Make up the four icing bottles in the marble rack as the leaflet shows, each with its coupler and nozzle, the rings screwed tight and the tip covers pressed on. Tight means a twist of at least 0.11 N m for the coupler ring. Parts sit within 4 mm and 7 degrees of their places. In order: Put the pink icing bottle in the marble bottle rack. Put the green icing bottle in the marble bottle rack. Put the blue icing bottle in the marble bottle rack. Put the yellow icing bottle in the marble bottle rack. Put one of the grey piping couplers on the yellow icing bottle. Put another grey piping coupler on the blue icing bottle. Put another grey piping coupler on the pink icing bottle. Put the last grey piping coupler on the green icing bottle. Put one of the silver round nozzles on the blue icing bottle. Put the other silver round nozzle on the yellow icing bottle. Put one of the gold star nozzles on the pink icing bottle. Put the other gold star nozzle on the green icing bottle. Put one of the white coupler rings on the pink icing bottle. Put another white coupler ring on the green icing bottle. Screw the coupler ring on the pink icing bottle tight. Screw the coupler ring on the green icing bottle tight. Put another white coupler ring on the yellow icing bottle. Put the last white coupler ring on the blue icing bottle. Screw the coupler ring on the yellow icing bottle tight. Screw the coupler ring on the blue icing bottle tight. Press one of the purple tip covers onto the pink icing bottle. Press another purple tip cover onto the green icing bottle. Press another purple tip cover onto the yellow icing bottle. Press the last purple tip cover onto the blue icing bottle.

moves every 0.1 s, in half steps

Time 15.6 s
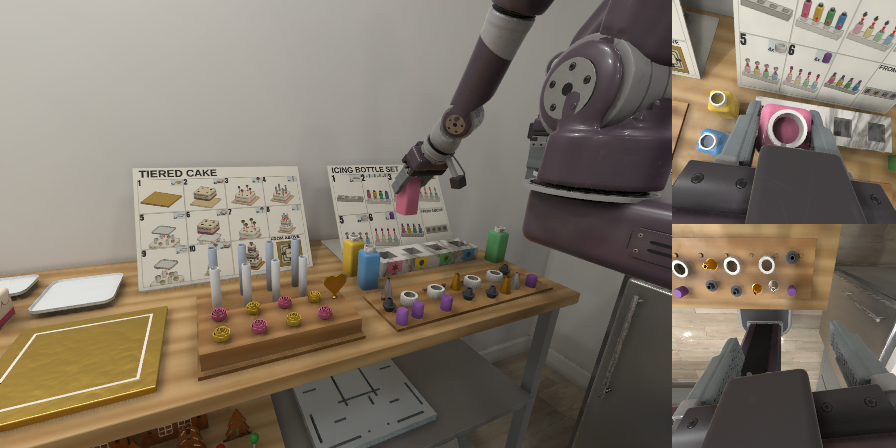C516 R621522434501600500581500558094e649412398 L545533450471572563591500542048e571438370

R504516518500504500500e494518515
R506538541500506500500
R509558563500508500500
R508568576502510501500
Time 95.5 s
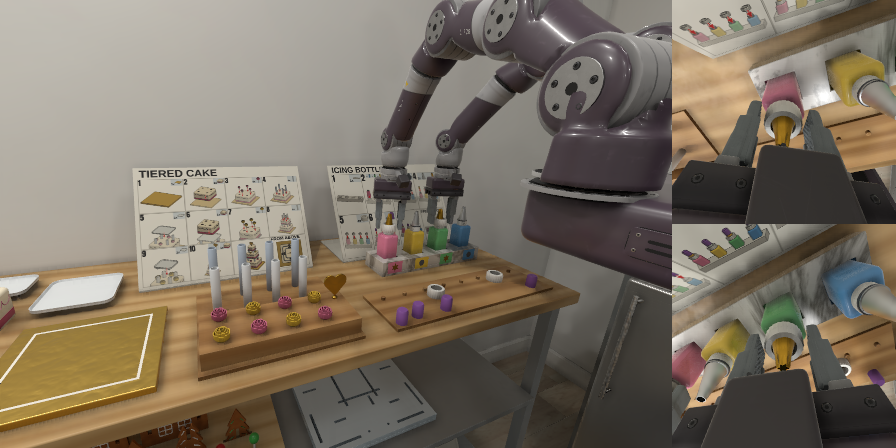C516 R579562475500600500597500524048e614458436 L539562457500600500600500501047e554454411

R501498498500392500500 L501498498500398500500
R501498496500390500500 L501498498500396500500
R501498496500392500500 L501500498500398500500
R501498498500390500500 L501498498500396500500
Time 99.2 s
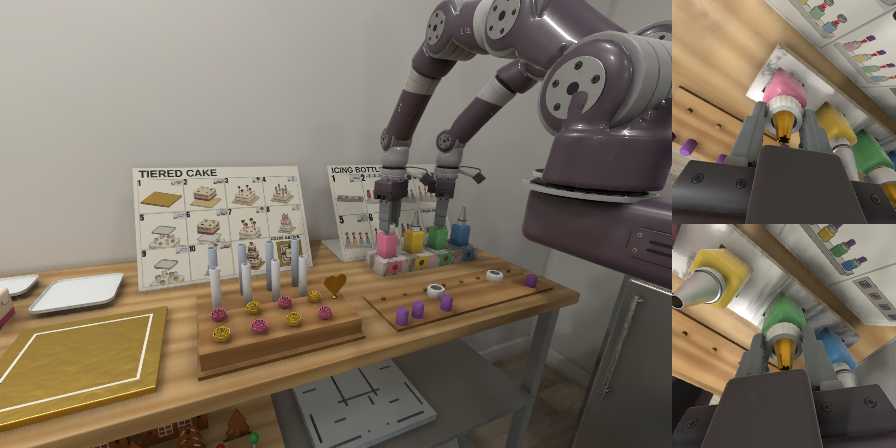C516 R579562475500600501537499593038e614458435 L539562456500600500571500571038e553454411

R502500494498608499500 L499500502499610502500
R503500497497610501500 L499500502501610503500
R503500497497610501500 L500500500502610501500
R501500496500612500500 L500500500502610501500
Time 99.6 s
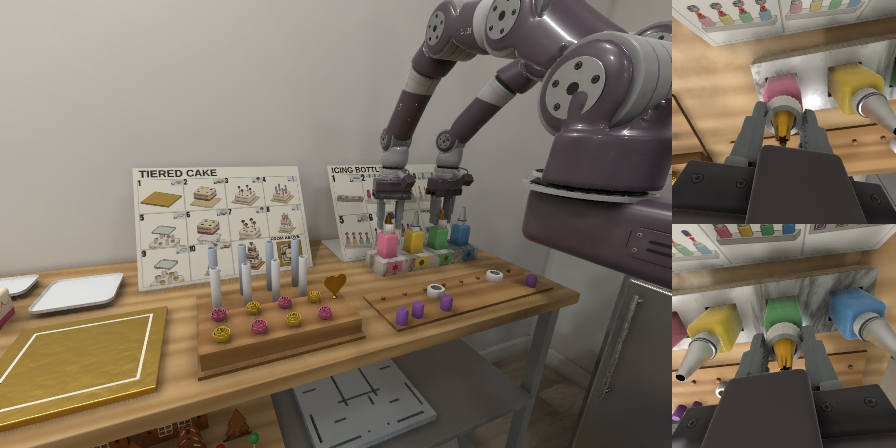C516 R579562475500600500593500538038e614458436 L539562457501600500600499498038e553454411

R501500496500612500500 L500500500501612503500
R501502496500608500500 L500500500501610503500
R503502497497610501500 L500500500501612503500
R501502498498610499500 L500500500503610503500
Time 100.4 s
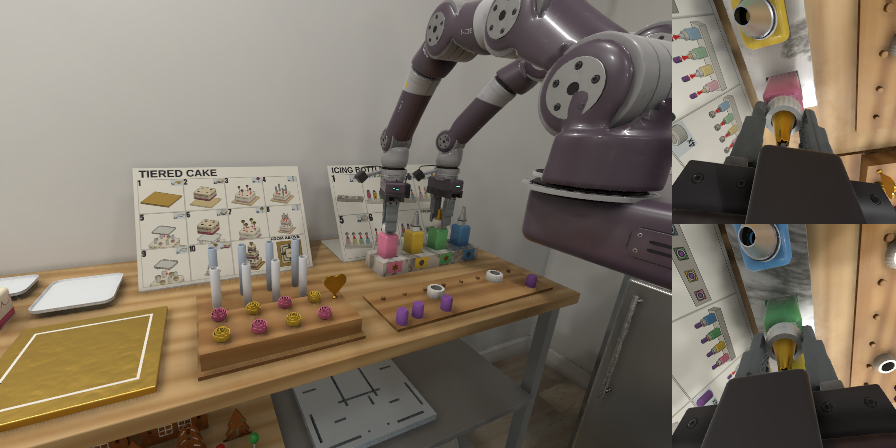C516 R580563475500600500533500405038e614459436 L539562456500600499492499400038e553455411

R499502497500610500500 L502500501502610501500
R499500497500612500500 L502500501503612499500
R500500496500604500515 L502500501503604499514
R500500496500572500509 L502500501503572499509
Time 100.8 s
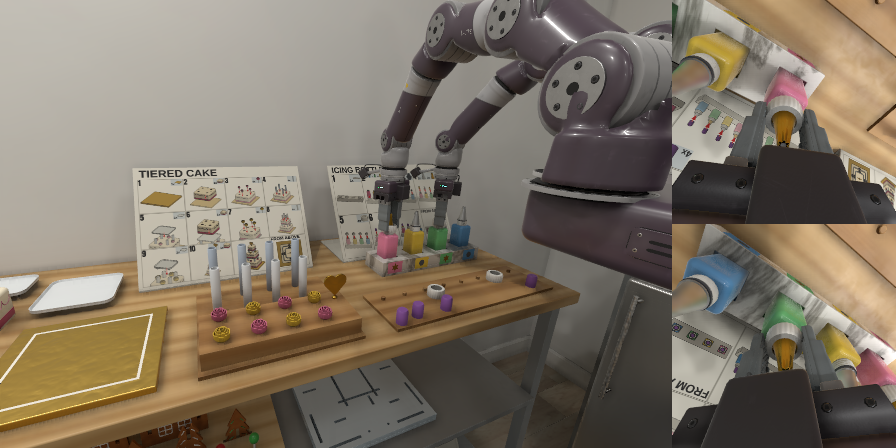C516 R579563474500600501455500411038e614459435 L539563456500600500423500436039e554455411

R500500496497526501500 L501500498503526499500
R501496498499466502500 L501498498500466500500
R503496499500416500500 L501498498500416500500
R503498499500392500500 L501498498500392500500
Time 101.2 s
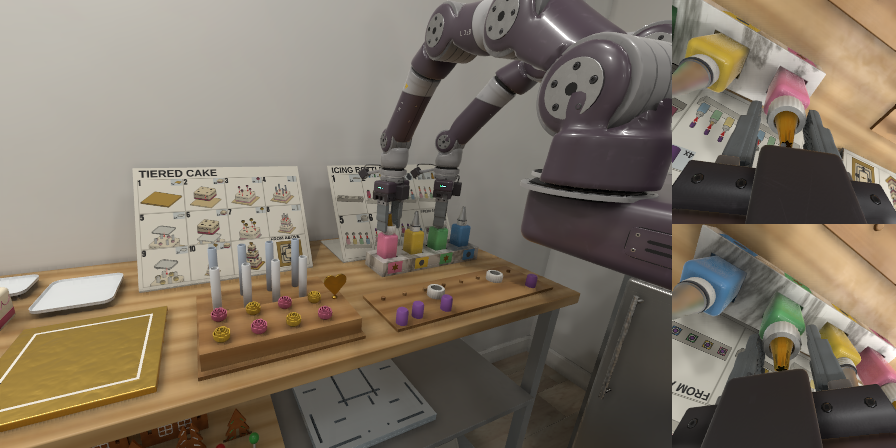C516 R579563474500600500470500405047e614459435 L539563457500600500434500424047e554455411

R501500498500390500500 L501498498500390500500
R501498498500390500500 L501498498500390500500
R503498499500388500500 L503498499500388500500
R503498499500388500500 L503498499499388502500
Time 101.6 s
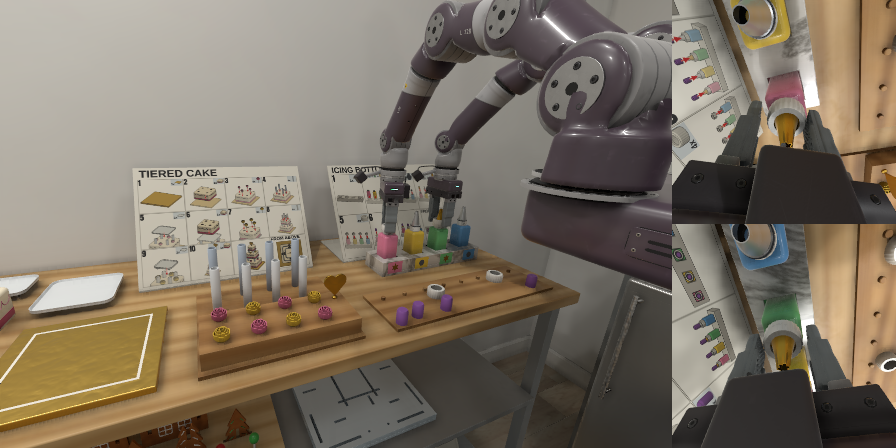C516 R579563474500600500549500413047e614459435 L539563457500600500510500401047e553455411

R503498497500390500500 L503498499499390502500
R503498497500388500500 L503498499500390500500
R503498499500388500500 L501498498500390500500
R503498499500388500500 L501498496500388500500
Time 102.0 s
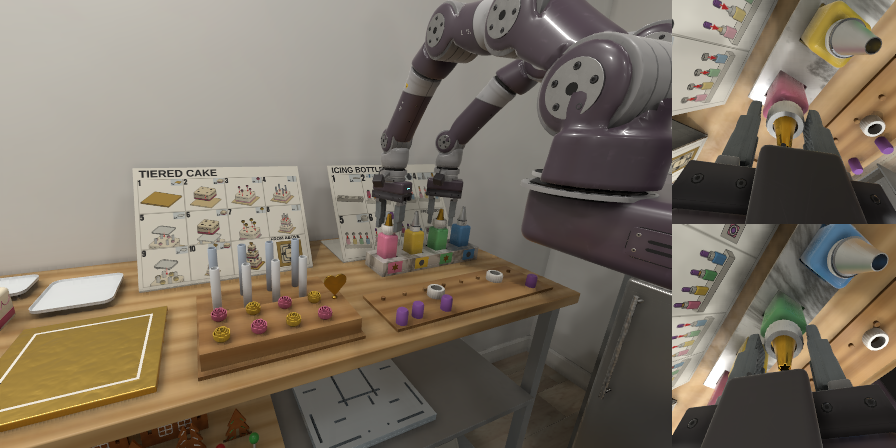C516 R579563474500600500594500466047e614459435 L539563457500600500572500431047e554455411

R503498499500390500500 L501498496500390500500
R501500498500390500500 L503498499500388500500
R501500498498390499500 L503498499500388500500
R501498498500390500500 L501498498500390500500
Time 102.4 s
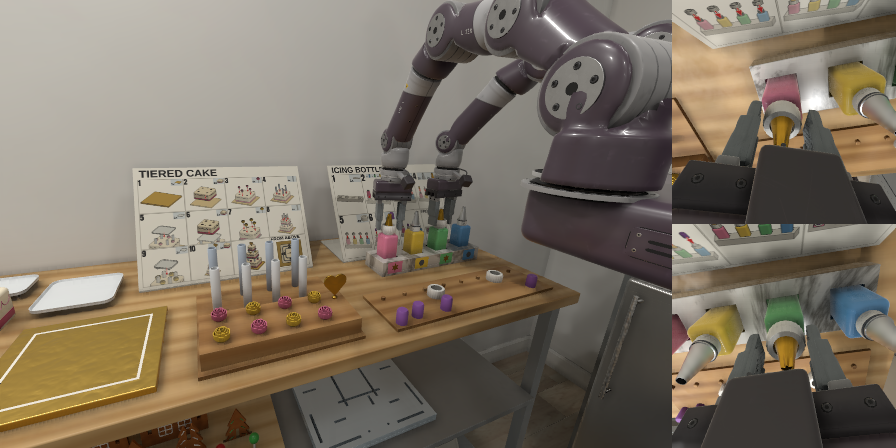C516 R579563474500600500584500553047e614459435 L539563457500600500599500515047e554455411

R503498499500388500500 L501498498500388500500
R501498498500388500500 L501498498500388500500
R501498496500390500500 L501498496500390500500
R503498499500390500500 L501498496500390500500
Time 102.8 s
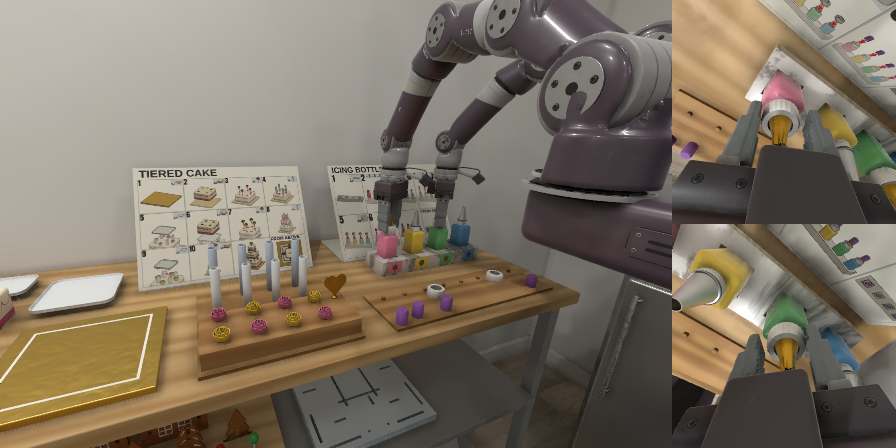C516 R579563474500600500519500598047e614459435 L538563457500600499556500583047e554455411

R503498499500388500500 L501498498500390500500
R503498499500388500500 L503498499500390500500
R501496498502390501500 L503498499500390500500
R501498498502390501500 L501498498500390500500
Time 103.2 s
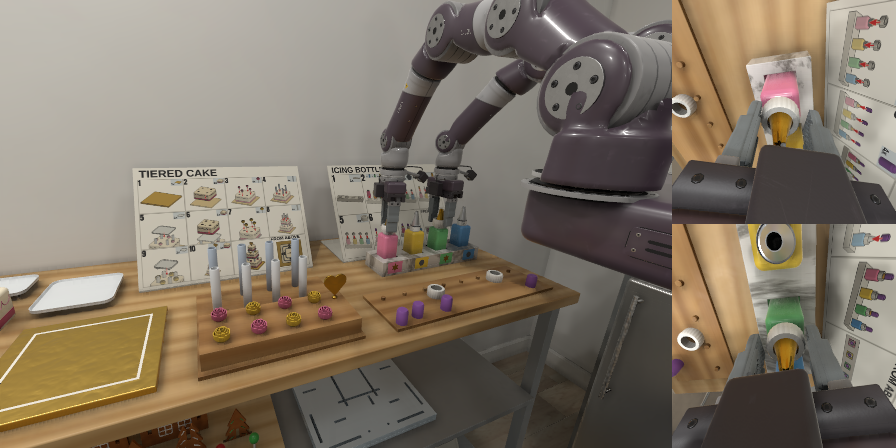C516 R579563474500600500450500587047e614459435 L538563457500600499489501599047e554455411

R501498498500388500500 L501498496500388500500
R503500499500390500500 L501498496500388500500
R503500499500390500500 L503498499501388503500
R501500498500388500500 L503500499499390502500
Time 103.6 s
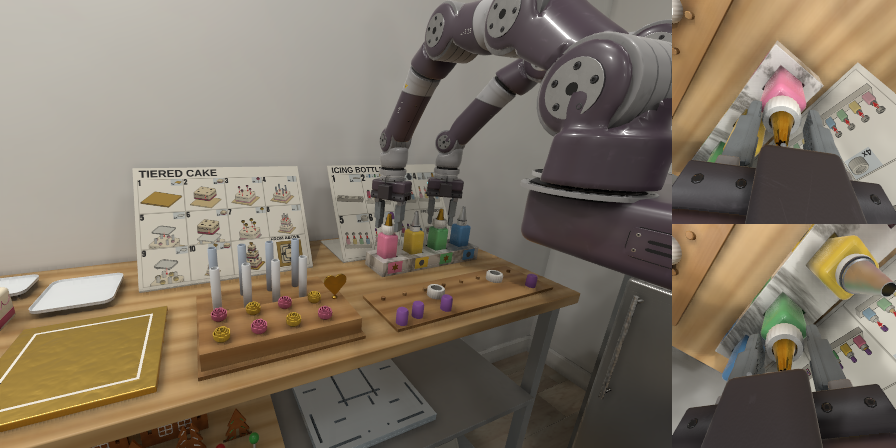C516 R579563474500600500401500513047e614459435 L538563456500600500414500551047e554455410

R501498498500398500460 L503500499500400500460
R501496498500436500460 L500498500500436500460
R501496498499480502461 L499498497500478500462
L501498498
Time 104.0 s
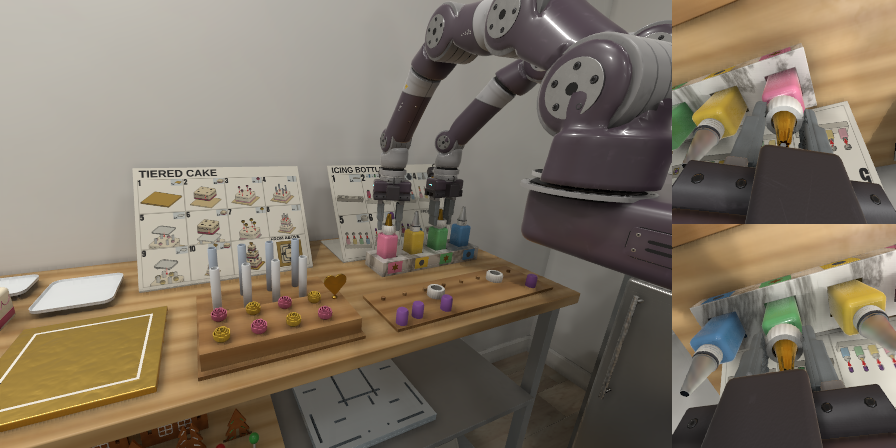C516 R579563474500600500406500465039e614459435 L539563456501600500400501506037e554455411

L501498498502502501500
hold
R501496498502500501500
Re493494508 Le496494511
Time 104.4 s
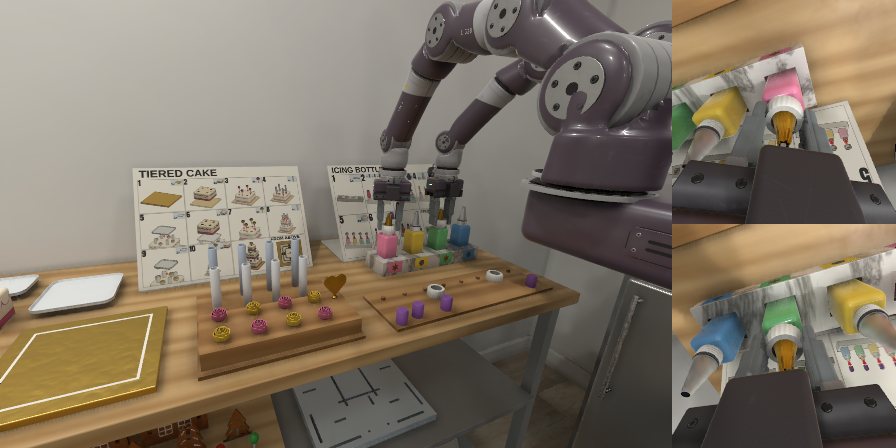C516 R579563474500600500406500466039e614459435 L539563456501600500400501506037e554455410

Re493496508
hold
hold
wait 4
R501496496
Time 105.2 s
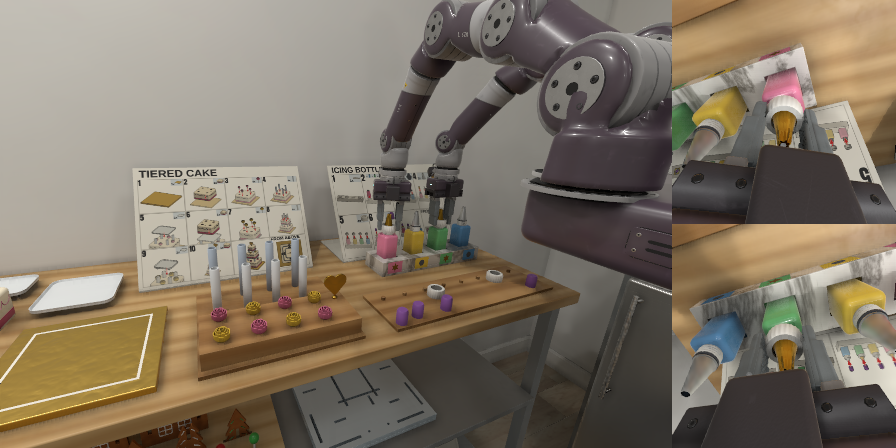C516 R579563474500600500406500466039e614459436 L539563456501600500400501506037e553454412

hold
hold
hold
R501496498500544500500 L501498498500544500500
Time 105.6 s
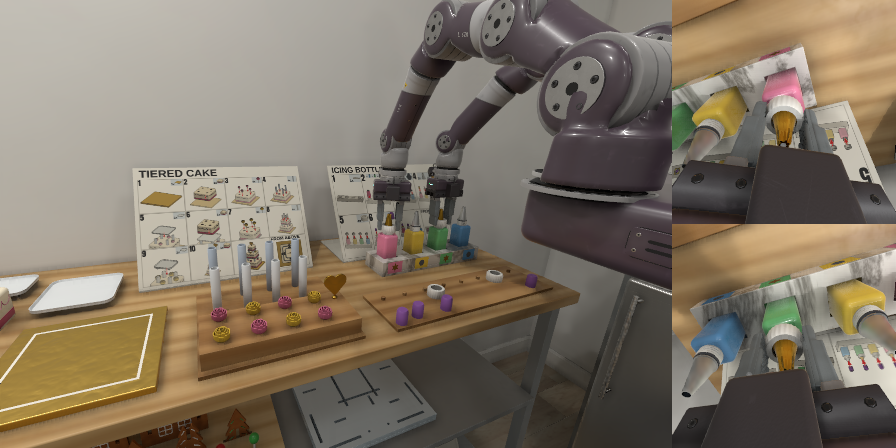C516 R579563474500600500406500466039e614458435 L539563456501600500400501506037e553454412

R501496498500590500500 L501498498500590500500
R503498499500608500500 L501498498500608500500
R503498497500608500500 L500498500502610501500
R503498497500610500500 L498498499502610501500
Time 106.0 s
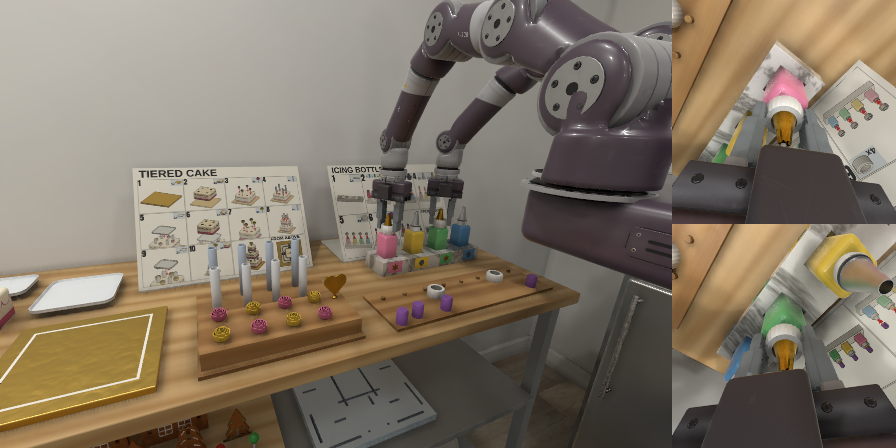C516 R579563474499600501406499535039e614458435 L539563456501600499429501570037e553454412

R503498497498610499500 L498498499502610501500
R501498496498608499500 L498498499501610503500
R502498494498610499500 L499498502503610503500
R502498494498612499500 L499498502504610501500
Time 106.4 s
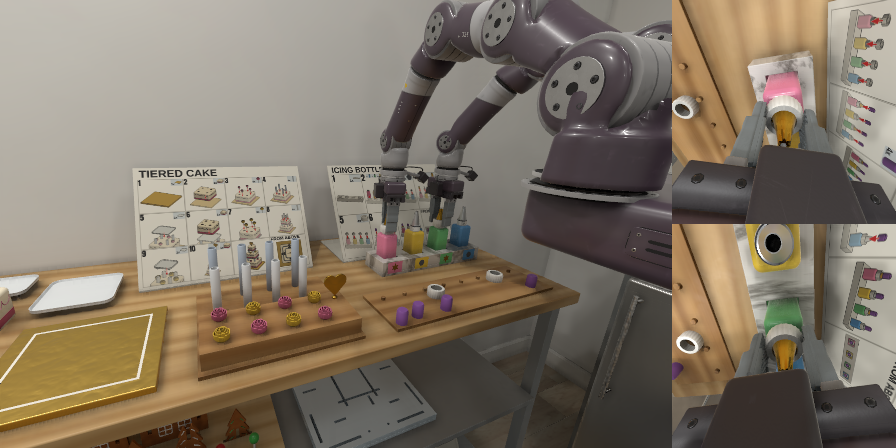C516 R579563474499600501460498592039e614458435 L539563456501600499501501600037e553454412

R503498497496610499500 L500498500502610501500
R503498497496610499500 L499498502502612501500
R503498497496610499500 L501498503502610501500
R501498496498610499500 L501498503504610500500
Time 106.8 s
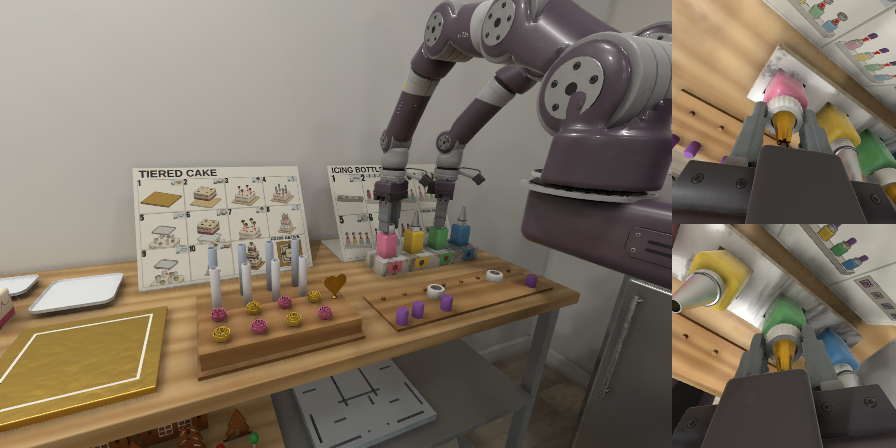C516 R579563475500600501539499592039e614458435 L538563456500600498573501569037e553454412

R501498496498610499500 L501498503504610500500
R503498497497610501500e497498507 L501498503503610499500e499502497
R503498497497610501500 L501498503502610501500
R503498497497610501500 L502498501502610501500
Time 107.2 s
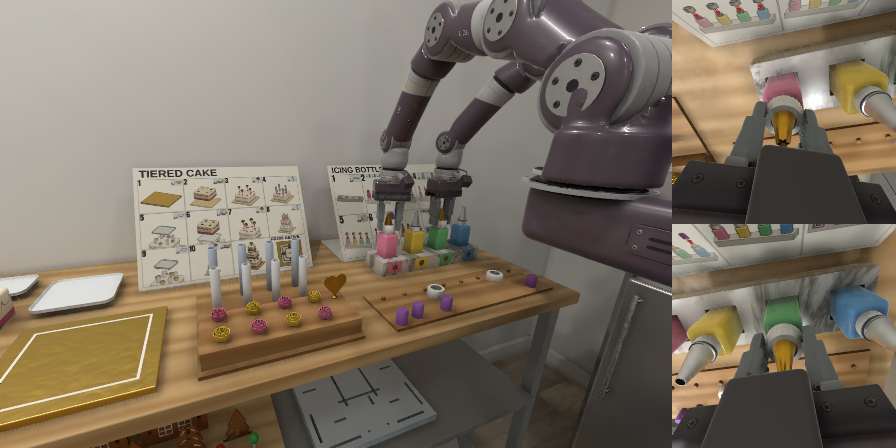C516 R579563475500600501589500545039e613458436 L539563456500600499600500505037e553454411

R502498494498610499500 L502500501502610501500
R502498494500610500500 L502500501502612501500
R501498496500608500500 L502500501502608501500
R503498497497610501500 L502500501504610500500
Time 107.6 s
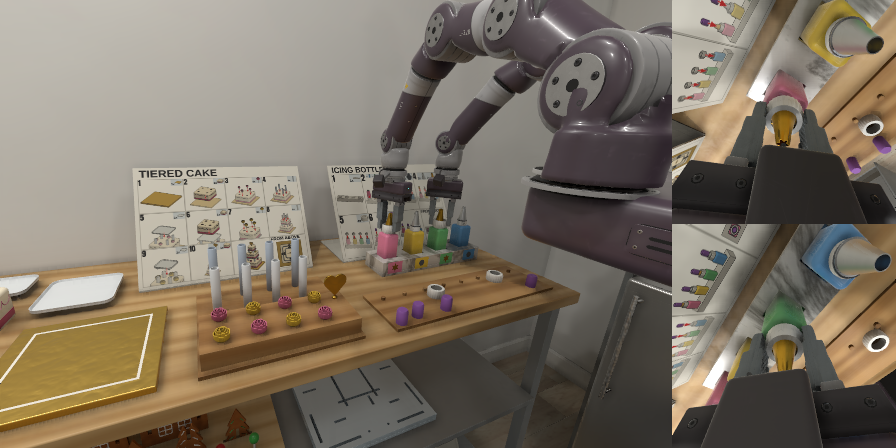C516 R579563474500600501591500458039e613458436 L539563456500600499566499425037e554455412

R503498497497610501500 L500500500503610499500
R503498497500610500500 L500500500502610501500
R503498497498610499500 L500500500504608501500
R504498495498610499500 L500498500504610501500
